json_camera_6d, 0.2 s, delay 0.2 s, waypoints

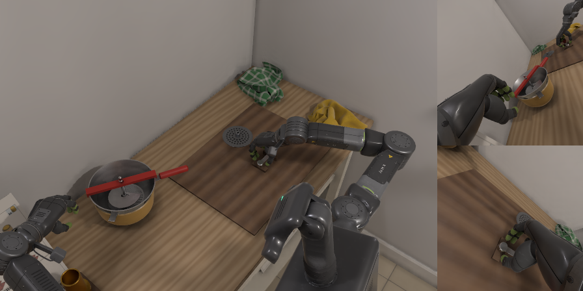R 154 49 1461, 0 70 72, -77 -46 45, 36, tips 15 21 124, 24 72 125, 7 72 125, -10 40 66, -21 39 59. L -391 190 1081, 11 29 95, -22 94 -26, 22, tips 15 -28 124, 21 -65 126, 4 -65 125, -12 -66 122, -28 -68 109. Base. Camera 1125, 0 -70 -72
{"right": {"position": [0.154, 0.049, 1.461], "rotation": [-0.640, 0.551, -0.536, -0.769, -0.459, 0.446], "gripper": 0.036, "thumb": [0.015, 0.021, 0.124], "index": [0.024, 0.072, 0.125], "middle": [0.007, 0.072, 0.125], "ring": [-0.010, 0.040, 0.066], "little": [-0.021, 0.039, 0.059]}, "left": {"position": [-0.391, 0.190, 1.081], "rotation": [0.970, 0.177, -0.169, -0.217, 0.940, -0.263], "gripper": 0.022, "thumb": [0.015, -0.028, 0.124], "index": [0.021, -0.065, 0.126], "middle": [0.004, -0.065, 0.125], "ring": [-0.012, -0.066, 0.122], "little": [-0.028, -0.068, 0.109]}, "base": [0.000, 0.000, 0.000]}

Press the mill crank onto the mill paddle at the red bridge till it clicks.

{"right": {"position": [0.155, 0.054, 1.466], "rotation": [-0.640, 0.551, -0.536, -0.768, -0.461, 0.444], "gripper": 0.033, "thumb": [0.015, 0.024, 0.124], "index": [0.024, 0.070, 0.125], "middle": [0.007, 0.070, 0.125], "ring": [-0.010, 0.041, 0.066], "little": [-0.021, 0.039, 0.059]}, "left": {"position": [-0.391, 0.190, 1.081], "rotation": [0.970, 0.177, -0.170, -0.217, 0.940, -0.261], "gripper": 0.022, "thumb": [0.015, -0.028, 0.124], "index": [0.021, -0.066, 0.125], "middle": [0.003, -0.065, 0.125], "ring": [-0.012, -0.066, 0.121], "little": [-0.028, -0.068, 0.109]}, "base": [0.000, 0.001, 0.001]}
